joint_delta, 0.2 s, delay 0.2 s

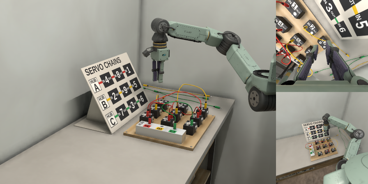R joints 53 118 -78 91 -62 103 -7, 714 -19 182, -2 -4 -100, 77 -64 1, 22. Torso joints 601. Base. Camera 175 1448 604, 38 -87 -30, -91 -41 3

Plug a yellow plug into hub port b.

R534486505473489509600500 T499 B500500500
